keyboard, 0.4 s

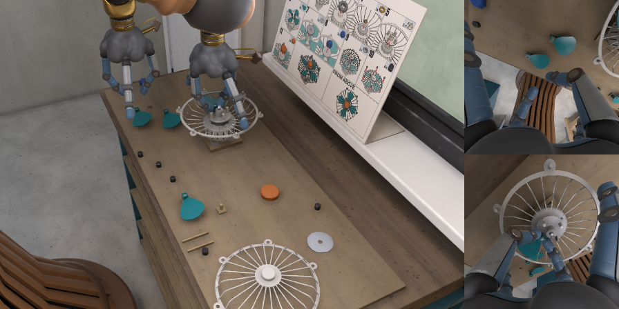R -44 707 1025, 1 100 -5, -82 -2 -58, 12, tips 0 -15 179, 131 0 169, 0 16 179, -135 0 166. L -267 681 1059, 0 100 0, 99 0 12, 30, tips 0 25 179, 146 0 157, 0 -25 179, -146 0 157. Base. Camera 819, 0 65 76, 100 0 0

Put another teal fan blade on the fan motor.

R> r20 s2 e3 z12 thumb 0 -6 0 index 10 0 -7 middle 0 4 0 ring -8 0 -7 L> d38 f35 w21 i1 j3
